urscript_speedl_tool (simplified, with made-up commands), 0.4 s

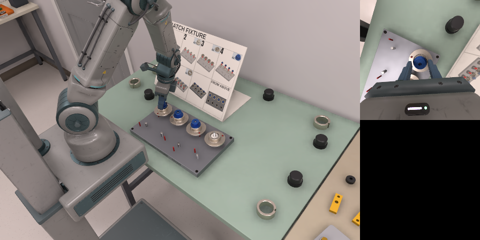R -166 771 938, -25 97 6, 23 0 97, 42. Base. Camera 850, -8 68 73, 99 12 0

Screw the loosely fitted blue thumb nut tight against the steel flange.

speedl(in_tool([-0.002, 0.001, -0.001, 0.02, -0.06, -0.06]), a=5)
rq_move(158)
set_base([0.000, 0.000, 0.000])
